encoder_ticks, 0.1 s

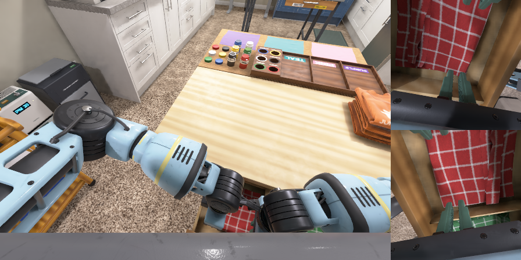R joints 86 49 -102 141 50 -84 26, 249 -177 717, -4 1 -100, 94 -35 -4, 12. L joints 106 -2 -112 106 73 -74 2, 292 -60 716, -4 2 -100, -94 35 5, 12. Torso joints 378. Base. Head 0 53. Camera 199 0 1271, 61 0 -80, 0 -100 0
3024,2609,893,3648,2615,1093,2340,12,3251,2031,774,3255,2880,1208,2070,12,378,0,0,2048,2048,2648

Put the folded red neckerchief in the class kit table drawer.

3028,2612,894,3647,2616,1093,2335,12,3255,2029,773,3250,2881,1212,2066,12,377,0,0,2048,2048,2649
